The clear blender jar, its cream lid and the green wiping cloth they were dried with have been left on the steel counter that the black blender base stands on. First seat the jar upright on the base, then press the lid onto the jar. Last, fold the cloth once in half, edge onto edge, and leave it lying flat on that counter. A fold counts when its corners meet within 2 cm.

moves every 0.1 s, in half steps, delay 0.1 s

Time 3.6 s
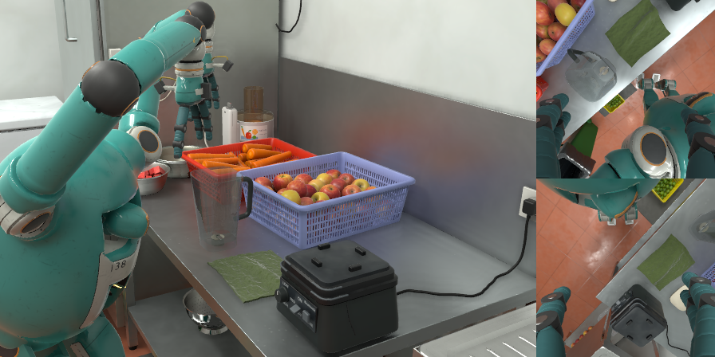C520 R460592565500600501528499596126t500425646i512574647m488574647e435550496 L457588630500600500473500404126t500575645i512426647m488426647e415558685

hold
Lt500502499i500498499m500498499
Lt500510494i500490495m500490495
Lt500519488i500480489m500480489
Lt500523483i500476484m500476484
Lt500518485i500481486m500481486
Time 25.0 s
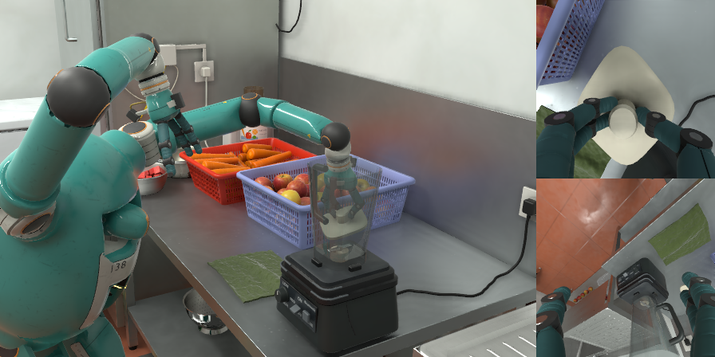C520 R456597550533594493519500598126t500425646i512574647m488574647e426550480 L552648616518596521578499438021t500519643i512483645m488478646e489593655

L501398476502528501500
L501398474500530500500
L499398475500530500500
L498400472500530500500
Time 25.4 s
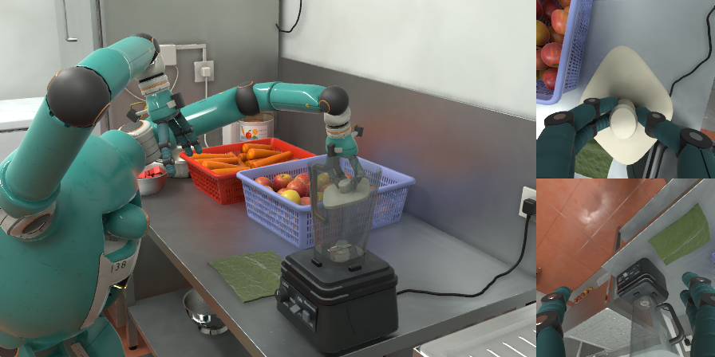C520 R456597549533594493519500598126t500425646i512574647m488574647e426550480 L552628611521596518564500424021t500519643i512483645m488479646e488586653

L499400471502532501500
L498400468502532501500
L495402464500532500500
L494404462500534500500
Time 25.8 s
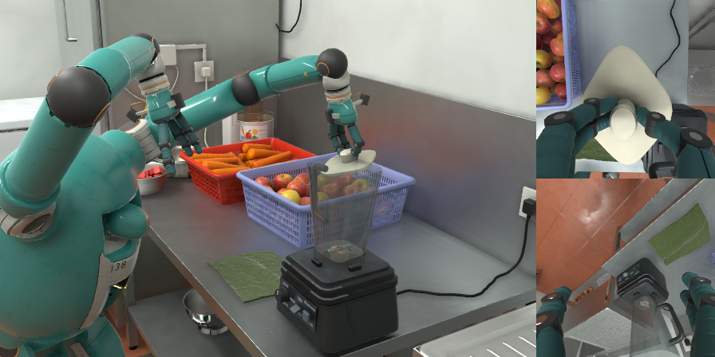C520 R456597549533594493519500598126t500425646i512574647m488574647e426550480 L551606604525596512544500410020t500518643i512483645m488479646e487578646

L493412454500534500500
L490422446500534500500
L488440437501536498500t500479491i500514494
L484458428503536499500
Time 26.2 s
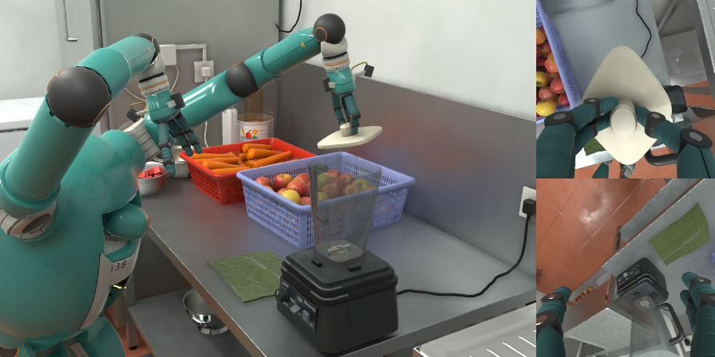C520 R456597549533594493519500598126t500425646i512574647m488574647e426550480 L549588593527596504518499402020t500518643i512483645m488479646e485570634

L482474418502536501500
L479486410500536500500
L478498407500536500500
L478504407500534500500
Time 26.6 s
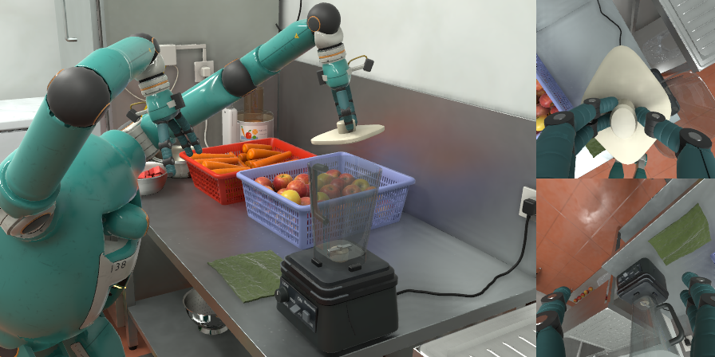C520 R456597549533594493519500598126t500425646i512574647m488574647e426550480 L544583572527596497487500401020t500518643i512483645m488479646e483566617

L478508412497532501500
L479510423497530501500
L488510447497522501500
L493506468497512501500
